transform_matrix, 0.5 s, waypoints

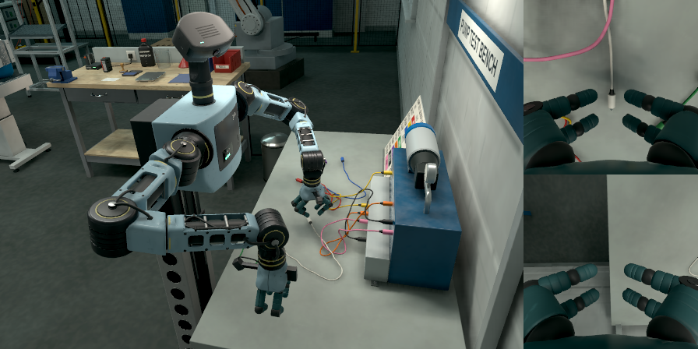R 345 -400 184, 0 0 -100, 1 100 0, 29, tips 19 -22 109, 19 23 109, -19 23 109, -19 -23 109. L 342 151 48, 0 -1 -100, -89 -45 0, 29, tips 19 22 109, 19 -23 109, -19 -23 109, -19 23 109. Base. Camera 533 -1035 917, -26 83 -50, 96 26 -6
right matrix: -1.000 0.010 0.001 0.345 0.010 1.000 -0.001 -0.400 -0.001 -0.001 -1.000 0.184; gripper: 0.029; thumb: 0.019 -0.022 0.109; index: 0.019 0.023 0.109; middle: -0.019 0.023 0.109; ring: -0.019 -0.023 0.109
left matrix: 0.446 -0.895 0.000 0.342 -0.895 -0.446 -0.010 0.151 0.009 0.004 -1.000 0.048; gripper: 0.029; thumb: 0.019 0.022 0.109; index: 0.019 -0.023 0.109; middle: -0.019 -0.023 0.109; ring: -0.019 0.023 0.109
base: 0.000 0.000 0.000

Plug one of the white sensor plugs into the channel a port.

right matrix: -1.000 0.010 0.002 0.345 0.010 1.000 -0.001 -0.400 -0.002 -0.001 -1.000 0.184
left matrix: 0.445 -0.896 0.000 0.340 -0.895 -0.445 -0.011 0.150 0.010 0.005 -1.000 0.005; gripper: 0.019; thumb: 0.019 0.017 0.106; index: 0.019 -0.014 0.105; middle: -0.019 -0.014 0.105; ring: -0.019 0.014 0.104
